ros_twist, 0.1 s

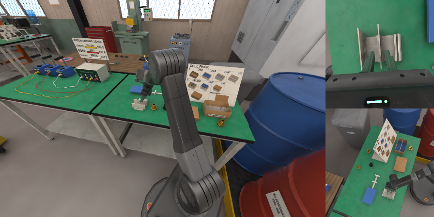R 347 594 63, -17 37 -91, 91 42 0, 24. Base. Camera -103 53 602, 59 44 -68, 60 -80 0

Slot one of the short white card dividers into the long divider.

twist: {linear: {x: 0.003, y: -0.002, z: -0.057}, angular: {x: -0.01, y: 0.01, z: -0.08}}
gripper: {position: 0.024}
cmd_vel: {linear: {x: 0.000, y: 0.000}, angular: {z: 0.00}}
